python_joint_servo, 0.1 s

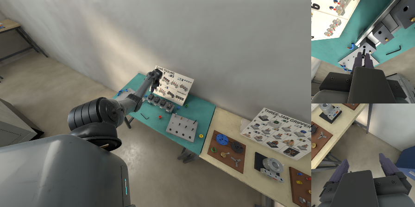R joints -3 11 -4 112 1 -71 8, 532 -293 1105, 61 -11 -79, -4 -99 11, 94. L joints 16 35 45 53 -21 -95 -49, 310 746 1027, -24 6 -97, -26 -97 1, 12. Torso joints 678. Base. Head 76 56. Camera 178 70 1800, 14 55 -83, 97 -24 0
right.servo_j([-0.051, 0.199, -0.062, 1.952, 0.011, -1.247, 0.132])
right.gripper.move(0.094)
left.servo_j([0.273, 0.608, 0.787, 0.917, -0.359, -1.652, -0.854])
left.gripper.move(0.012)
torso.move(0.678)
base.move(0.000, 0.000, 0.000)
head.move(1.327, 0.971)

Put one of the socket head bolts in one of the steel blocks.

right.servo_j([-0.050, 0.199, -0.063, 1.953, 0.011, -1.249, 0.132])
left.servo_j([0.267, 0.605, 0.793, 0.933, -0.363, -1.658, -0.854])
left.gripper.move(0.000)
